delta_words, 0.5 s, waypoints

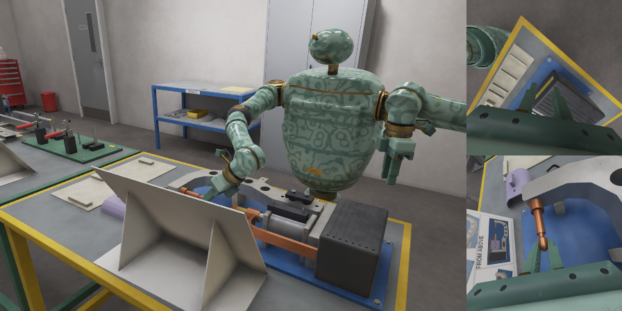R -78 473 837, -62 75 22, 51 18 84, 15. L 430 341 739, 0 100 0, -10 0 -99, 30. Base. Camera 545, 1 36 93, 100 -2 0

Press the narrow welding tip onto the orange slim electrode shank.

R left 10 away 6 tipaway 0 close 15 L left 1 B500500500
